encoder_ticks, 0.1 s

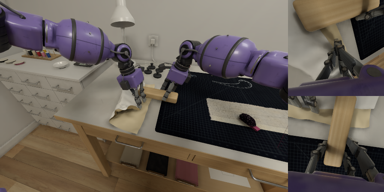R joints 118 42 -83 65 -74 72 -40, 714 39 41, 2 28 -96, 100 -7 0, 59. L joints 132 74 -113 97 -56 56 25, 615 156 37, -1 -31 -95, -17 -94 31, 4. Torso joints 393. Camera 197 23 429, 75 21 -63, 26 -96 0
3388,2527,1109,2791,1211,2868,1596,59,3549,2889,760,3146,1409,2683,2331,4,393

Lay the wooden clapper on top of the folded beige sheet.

3387,2526,1106,2792,1207,2868,1599,46,3561,2910,775,3133,1433,2716,2333,7,393
